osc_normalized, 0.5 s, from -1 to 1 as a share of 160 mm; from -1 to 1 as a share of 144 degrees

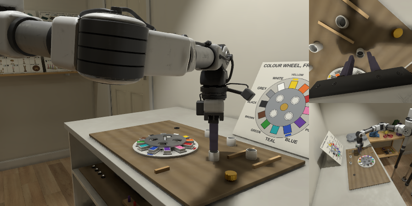R 723 -153 59, 0 0 -100, -66 -75 0, 39. Base. Camera 285 -664 273, 45 88 -15, 89 -46 -3

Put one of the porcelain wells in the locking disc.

[0.000, -0.001, -0.096, 0.000, 0.000, -0.003, 0.29, 0.000, 0.000, 0.000]
